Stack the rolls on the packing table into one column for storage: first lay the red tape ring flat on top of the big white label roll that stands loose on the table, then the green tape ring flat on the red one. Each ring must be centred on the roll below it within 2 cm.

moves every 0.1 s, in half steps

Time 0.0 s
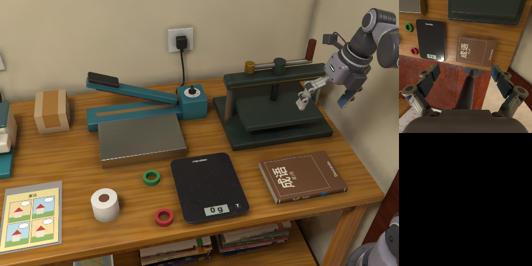C542 R575652444477596513593518532106

hold
R485508495501492502500
R461520486505482504500
R442530479509474506500
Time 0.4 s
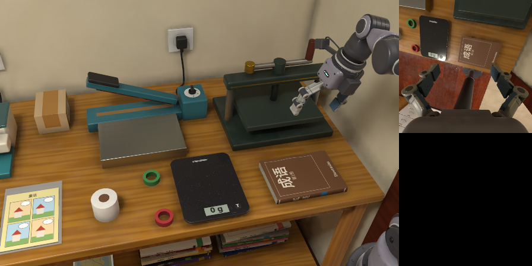C542 R569655442474596513589519540106

R435534475510468508500
R431536472509464511500
R429536473509464511500
R429536473509466511500
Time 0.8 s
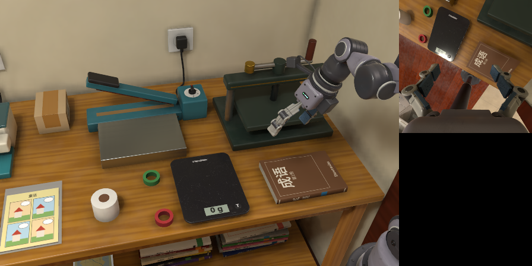C542 R554663436464592511574521564106

R429536473509466511500
R430536475511466510500
R430536475510466508500
R431536472508466509500
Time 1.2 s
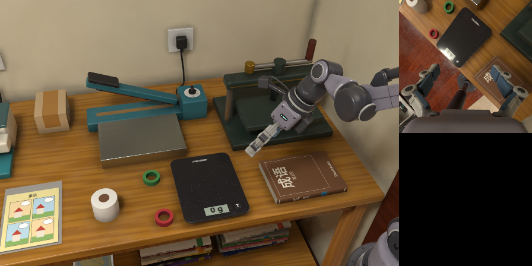C542 R538671430455589507553520582106

R429536473509466511476
R429536473509466511500
R431536472508464509500
R432536474508464509500
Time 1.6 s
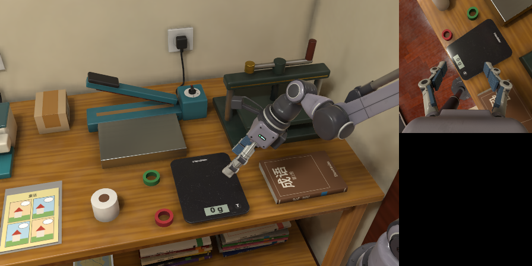C542 R522680424448585500528517595082

R432536474510466508500
R430536475511466510500
R430536475509466511500
R432536474508466509500
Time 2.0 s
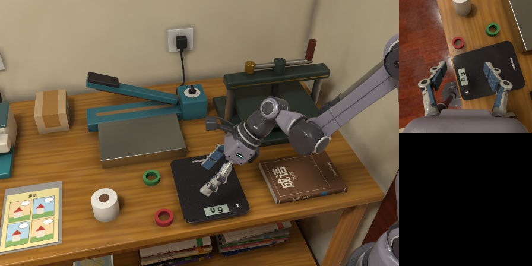C542 R507688418443581492501511599082

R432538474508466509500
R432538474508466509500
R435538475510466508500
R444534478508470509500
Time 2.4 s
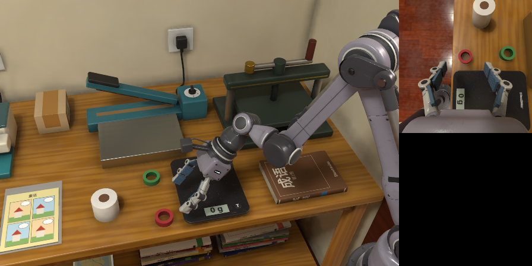C542 R492697413441579482475503597082

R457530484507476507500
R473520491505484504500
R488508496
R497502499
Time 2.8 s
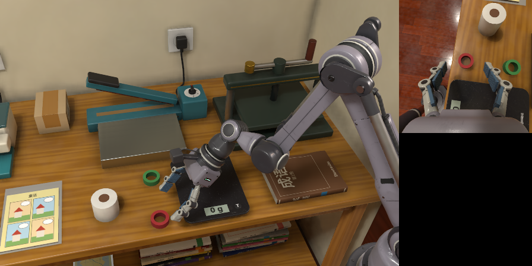C542 R487700411440578479466500594082

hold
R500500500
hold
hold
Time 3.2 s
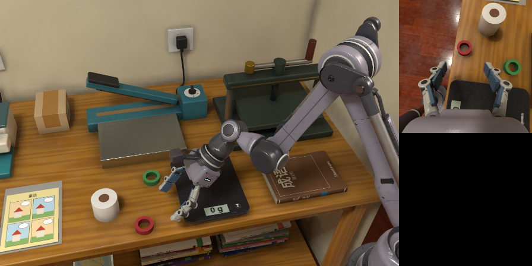C542 R487700411440578479466500594082

hold
R480504491498502501500
R460508480498502504500
R445514473499504506500
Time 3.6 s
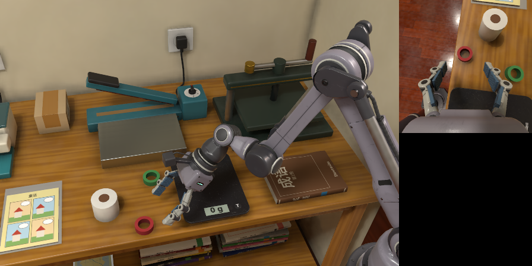C542 R481701408439576479467500595082

R442520475497504507500
R452528480497504507500
R468536487499504506500
R481534493500502504500
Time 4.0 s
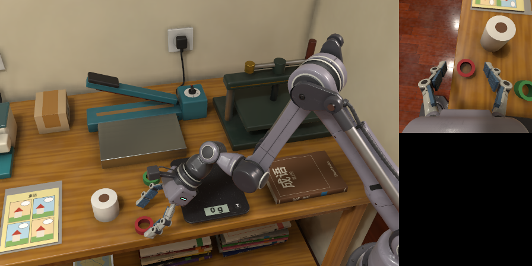C542 R472708404435573480470500595082

R491528496499502503500
R496516498
hold
hold
hold
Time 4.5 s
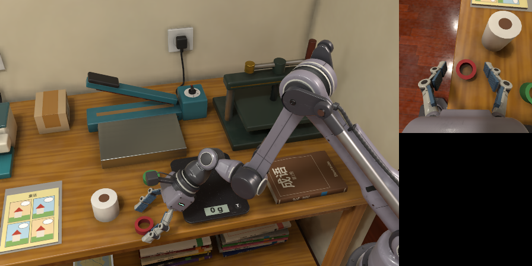C542 R471711403434573480471500596082

R501500502500500500460
R500500500500500500460
R500502500500500500460
R500500500500500500460
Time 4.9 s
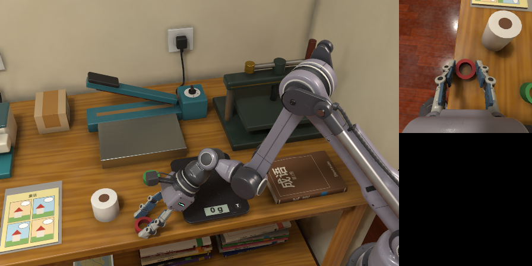C542 R471711404434572480471500596045

R500500500
hold
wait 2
R495472503500506500500
R486442508500514500500
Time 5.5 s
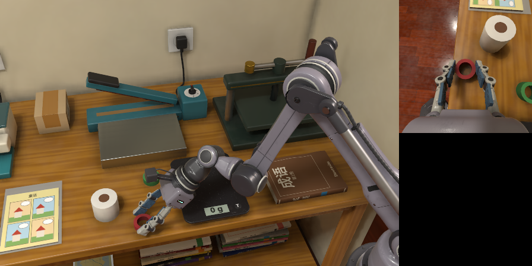C542 R470707404434573482474500597044

R466428517500522500500
R444426528501526502500
R434440534501524502500
R432462535499520503500
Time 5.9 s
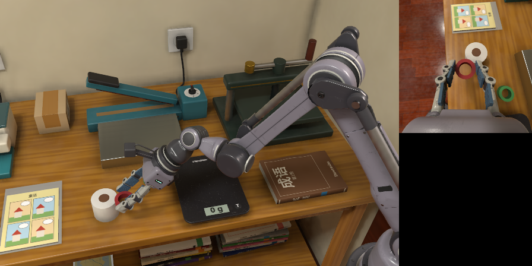C542 R458693410432573494491500600044

R441484530499518503500
R453498522500514500500
R473502514500508500500
R490502506
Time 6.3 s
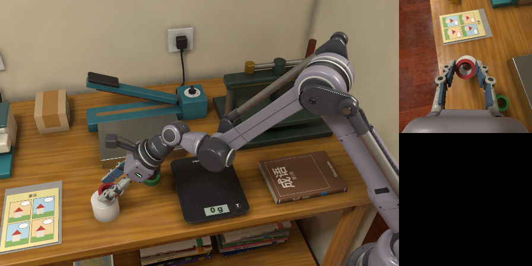C542 R450692414431573499499500600044

hold
hold
hold
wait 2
R489510502
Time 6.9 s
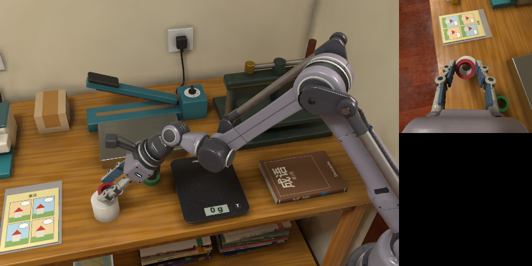C542 R450692414431572499499500600044

R480518505
R483522503
R492522503
R498516501
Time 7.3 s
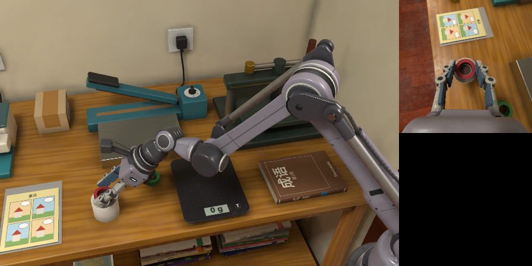C542 R447697415431572499499500600044

R500508500
hold
hold
R500500500500500500537
hold
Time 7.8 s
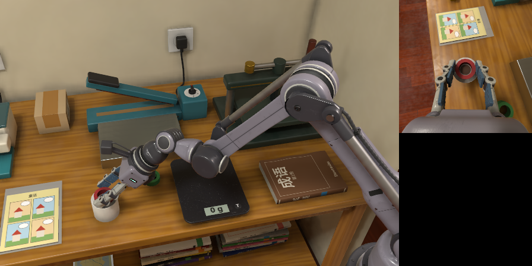C542 R447697415431572500499500600048

hold
R500498500
hold
hold
hold
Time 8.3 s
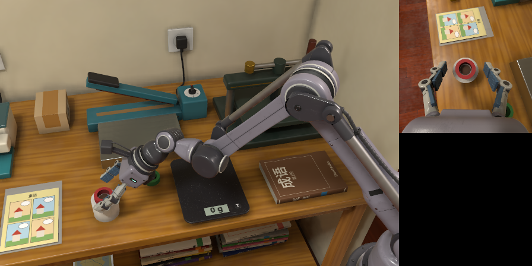C542 R447697415431572500499500600082

R512480511500502500500
R527464525501506502500
R552476546501510502500
R568498561499510503500
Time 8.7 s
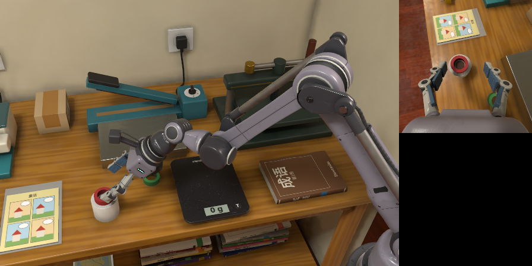C542 R453692421431572503504500600082

R577514568500510504500
R574524567500510504500
R566530560501510502500
R556532552501510502500
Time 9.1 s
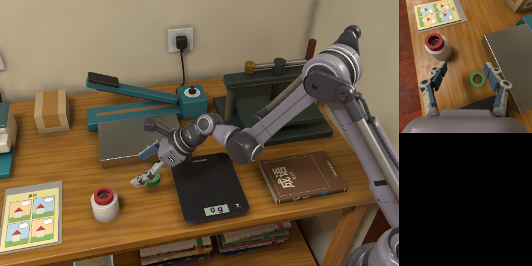C542 R469697435429570508511500599082

R543530539500508500500
R530526529500506500500
R514516515
R506506506
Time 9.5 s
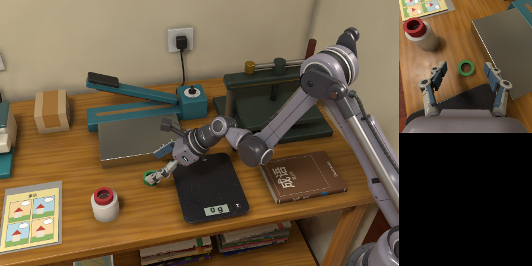C542 R476702442429569511516500599082

hold
hold
hold
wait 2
R496520500
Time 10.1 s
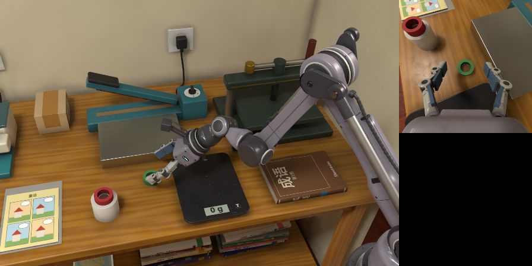C542 R476702442429569511516500599082

R490538504
R488538503
R491530501
R496518500
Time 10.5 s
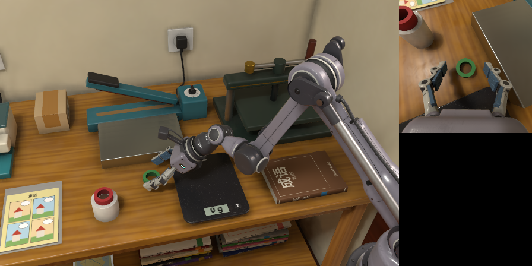C542 R474710442429569511516500599082

hold
hold
hold
R500500500500500500460
R500500500500500500460
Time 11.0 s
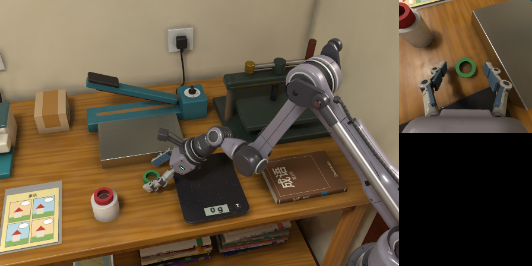C542 R474711442429569511516500599081

R500500500500500500460
R500500500500500500462
hold
hold
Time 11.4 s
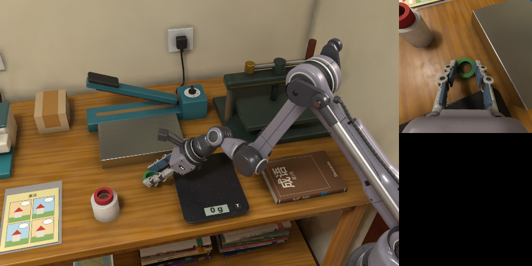C542 R474711442429569511516500599039

hold
hold
R497476495500498500500
R490452487500496500500
R472442470500496500500
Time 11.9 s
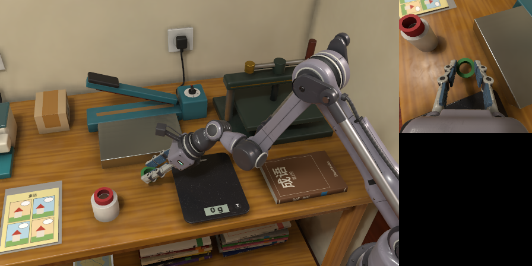C542 R472704440429570510514500599039

R454442453500494500500
R444444443500494500500
R443450441499494503500
R447456446499494503500
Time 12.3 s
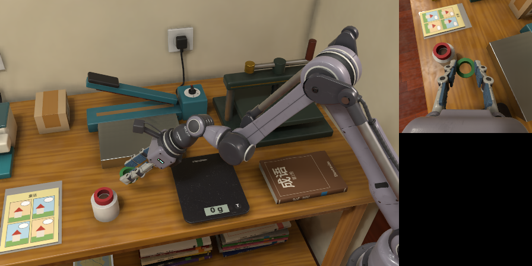C542 R460692428428569507509500600039

R454464453501494502500
R462478462
R472490470498498501500
R484496482
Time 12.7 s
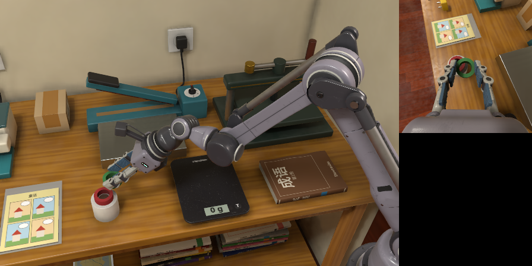C542 R453688420428569505507500600039

R493498493500498500500
hold
hold
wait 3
R487508487
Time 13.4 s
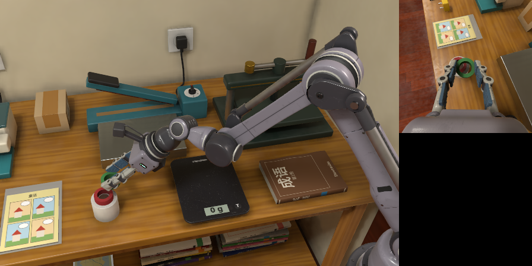C542 R452688420428569504506500600039

R475516475
R478522476
R487524487
R494518494
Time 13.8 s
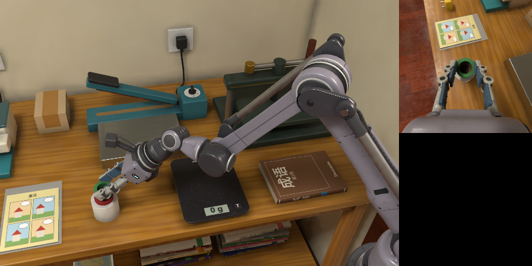C542 R448692415428569505506500600039

R499510498
hold
hold
R500502500500500500527
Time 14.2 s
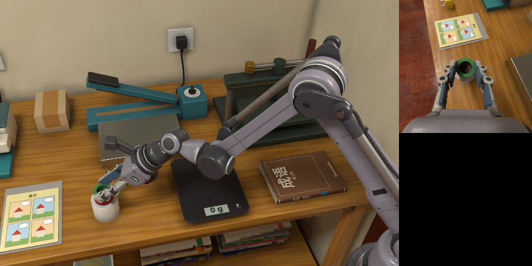C542 R448693415428569505506500600039

R500500500500500500540
R500500500500500500540
R500500500500500500532
hold
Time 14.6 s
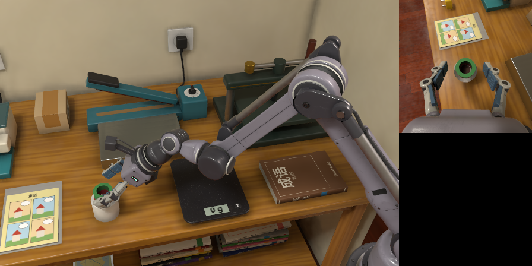C542 R448693415428569505506500600081

R503496501
R510474501
R521448499
R531430497
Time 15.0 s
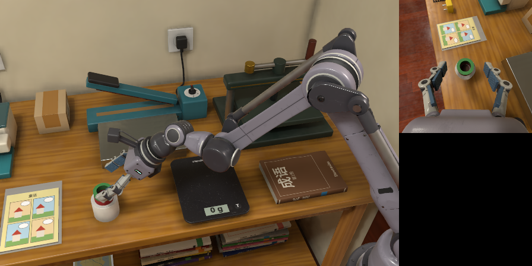C542 R451685415428569505506500600082

R538424497
R538432497
R531448497
R518470498
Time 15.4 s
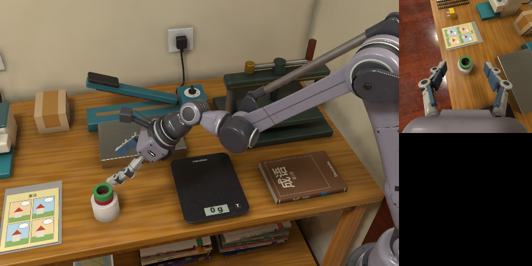C542 R458672414428569505506500600082

hold
hold
hold
hold
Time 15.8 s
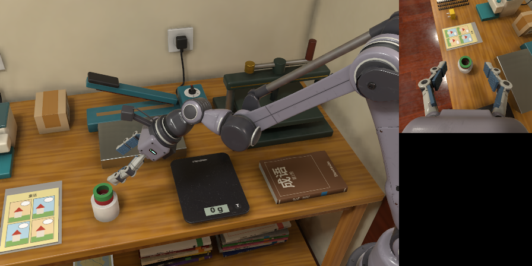C542 R459672414428569505506500600082

hold
hold
hold
hold
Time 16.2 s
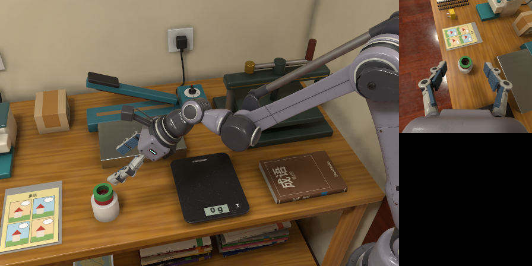C542 R459672414428569505506500600082

done
